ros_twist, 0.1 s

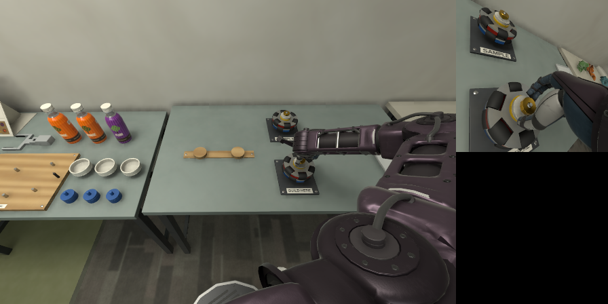R 362 -513 104, 0 0 -100, 25 -97 0, 44, tips 12 11 105, 20 67 105, 5 68 105, -8 34 55, -18 33 50. Base. Head -31 50. Camera 116 -43 689, 55 -33 -77, -51 -86 0

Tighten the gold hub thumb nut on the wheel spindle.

twist: {linear: {x: 0.003, y: -0.007, z: -0.004}, angular: {x: 0.00, y: 0.00, z: 1.62}}
gripper: {position: 0.044}
thumb: {thumb_x: 0.000, thumb_y: 0.000, thumb_z: 0.000}
index: {index_x: 0.000, index_y: 0.000, index_z: 0.000}
middle: {middle_x: 0.000, middle_y: 0.000, middle_z: 0.000}
ring: {ring_x: 0.000, ring_y: 0.000, ring_z: 0.000}
little: {little_x: 0.000, little_y: 0.000, little_z: 0.000}
cmd_vel: {linear: {x: 0.000, y: 0.000}, angular: {z: 0.00}}
head: {pan: 0.00, tilt: 0.00}
